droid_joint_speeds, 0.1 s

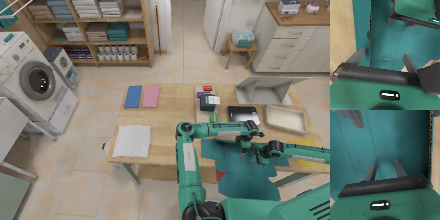R joints 79 51 -105 122 75 -59 -14, 451 -160 897, 2 26 -96, 100 -6 0, 50. L joints 81 8 -94 90 91 -86 -12, 498 -75 954, -17 1 -98, -98 6 17, 110. Torso joints 705. Base. Camera 53 326 1988, 58 8 -81, 7 -100 -5

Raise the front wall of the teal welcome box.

[0.00, 0.00, 0.00, 0.00, 0.00, 0.00, 0.00, 0.54, 0.03, -0.04, 0.04, -0.18, 0.04, -0.05, -0.15, 0.00, 0.000, 0.000, 0.000, 0.00]
